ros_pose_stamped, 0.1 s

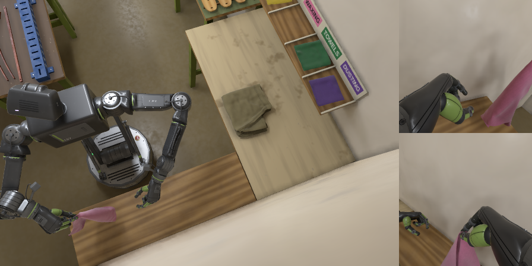R 480 -52 491, 10 51 -85, 93 25 26, 0, tips 14 43 124, 17 52 126, 6 45 63, -10 43 56, -22 42 51. L 493 172 315, 3 -83 -56, -98 9 -18, 17, tips 15 -25 124, 15 -70 125, 6 -44 71, -10 -40 65, -22 -39 58. Base. Camera 626 378 1624, -25 13 -96, 36 93 4
right_pose: {position: {x: 0.4802, y: -0.0522, z: 0.4914}, orientation: {x: -0.558, y: -0.784, z: -0.247, w: 0.112}}
right_gripper: {position: 0.0000}
right_thumb: {thumb_x: 0.0139, thumb_y: 0.0429, thumb_z: 0.1244}
right_index: {index_x: 0.0165, index_y: 0.0519, index_z: 0.1256}
right_middle: {middle_x: 0.0064, middle_y: 0.0448, middle_z: 0.0629}
right_ring: {ring_x: -0.0101, ring_y: 0.0426, ring_z: 0.0557}
right_little: {little_x: -0.0216, little_y: 0.0417, little_z: 0.0507}
left_pose: {position: {x: 0.4931, y: 0.1716, z: 0.3146}, orientation: {x: 0.565, y: -0.678, z: 0.370, w: 0.289}}
left_gripper: {position: 0.0170}
left_thumb: {thumb_x: 0.0147, thumb_y: -0.0246, thumb_z: 0.1241}
left_index: {index_x: 0.0148, index_y: -0.0695, index_z: 0.1251}
left_middle: {middle_x: 0.0062, middle_y: -0.0437, middle_z: 0.0712}
left_ring: {ring_x: -0.0102, ring_y: -0.0398, ring_z: 0.0653}
left_little: {little_x: -0.0218, little_y: -0.0394, little_z: 0.0576}
base: {forward: 0.0000, left: 0.0000, turn_left: 0.000}

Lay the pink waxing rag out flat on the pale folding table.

right_pose: {position: {x: 0.4802, y: -0.0522, z: 0.4915}, orientation: {x: -0.559, y: -0.784, z: -0.247, w: 0.112}}
right_thumb: {thumb_x: 0.0164, thumb_y: 0.0539, thumb_z: 0.1206}
right_index: {index_x: 0.0183, index_y: 0.0413, index_z: 0.1217}
right_middle: {middle_x: 0.0064, middle_y: 0.0446, middle_z: 0.0627}
right_ring: {ring_x: -0.0106, ring_y: 0.0421, ring_z: 0.0563}
right_little: {little_x: -0.0212, little_y: 0.0417, little_z: 0.0507}
left_pose: {position: {x: 0.4928, y: 0.1714, z: 0.3150}, orientation: {x: 0.565, y: -0.679, z: 0.370, w: 0.289}}
left_gripper: {position: 0.0179}
left_thumb: {thumb_x: 0.0146, thumb_y: -0.0241, thumb_z: 0.1241}
left_index: {index_x: 0.0145, index_y: -0.0699, index_z: 0.1250}
left_middle: {middle_x: 0.0062, middle_y: -0.0437, middle_z: 0.0732}
left_ring: {ring_x: -0.0102, ring_y: -0.0402, ring_z: 0.0663}
left_little: {little_x: -0.0214, little_y: -0.0396, little_z: 0.0584}
base: {forward: -0.0001, left: -0.0002, turn_left: 0.000}
